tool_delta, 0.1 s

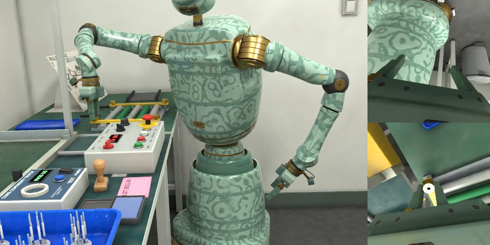R -360 346 1473, 0 100 0, 23 0 97, 26. L 324 680 1460, -59 78 24, -37 1 -93, 110. Base. Camera 1165, -1 25 97, 100 4 0

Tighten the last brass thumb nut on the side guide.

R499499499500500510493 L500500500 B500500500
